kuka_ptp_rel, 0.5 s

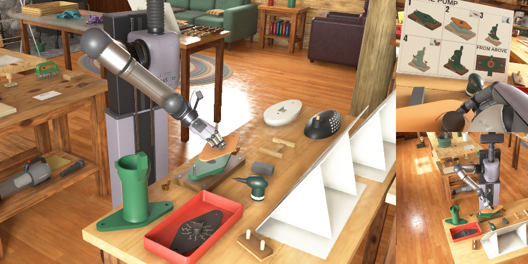R joints 128 43 28 129 10 28 -20, 470 -42 109, 8 61 -79, 99 -12 1, 15, tips 13 20 104, 13 56 106, 5 38 53, -8 36 47. Torso joints 728. Base. Camera 1395 -892 712, -71 58 -41, 63 78 2

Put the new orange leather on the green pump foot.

PTP_REL {A1 0.97, A2 2.03, A3 -2.00, A4 0.49, A5 -0.93, A6 -0.76, A7 -0.45}
GRIP(0.2)
